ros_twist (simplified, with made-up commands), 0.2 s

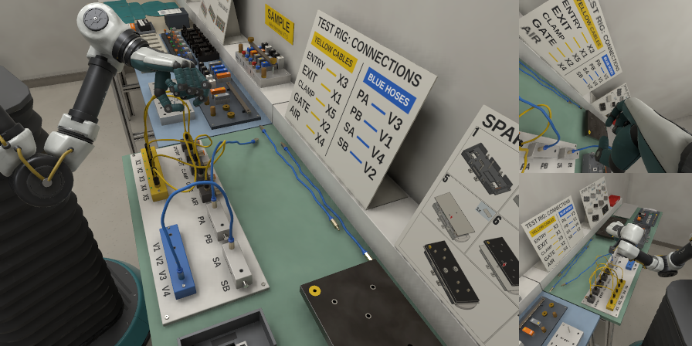R 321 -447 1121, -14 -55 -82, 68 -66 32, 9, tips 17 30 106, 18 64 108, 7 44 74, -10 40 66, -22 39 59. Base. Camera -39 -973 1480, 56 53 -64, 69 -73 0

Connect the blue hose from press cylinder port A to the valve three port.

twist: {linear: {x: 0.237, y: 0.091, z: -0.035}, angular: {x: 0.75, y: -0.50, z: 0.23}}
gripper: {position: 0.009}
thumb: {thumb_x: 0.000, thumb_y: 0.000, thumb_z: 0.000}
index: {index_x: 0.000, index_y: 0.000, index_z: 0.000}
middle: {middle_x: 0.000, middle_y: 0.000, middle_z: 0.000}
ring: {ring_x: 0.000, ring_y: 0.000, ring_z: 0.000}
little: {little_x: 0.000, little_y: 0.000, little_z: 0.000}
cmd_vel: {linear: {x: 0.000, y: 0.000}, angular: {z: 0.00}}
